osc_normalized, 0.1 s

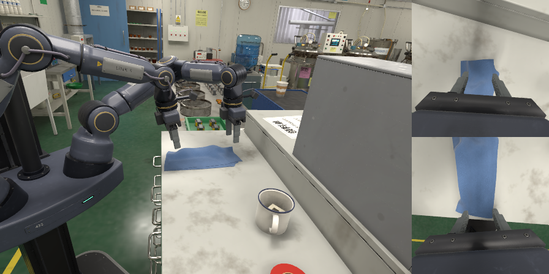R 313 320 94, 11 16 -98, 81 -59 0, 55. L 441 496 92, 6 9 -99, 81 -59 0, 55. Camera 790 -213 456, -50 75 -43, 82 57 6

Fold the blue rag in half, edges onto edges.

[0.007, 0.005, -0.067, -0.002, 0.001, -0.040, 0.00, 0.002, 0.000, -0.068, 0.000, 0.004, 0.038, 0.00]
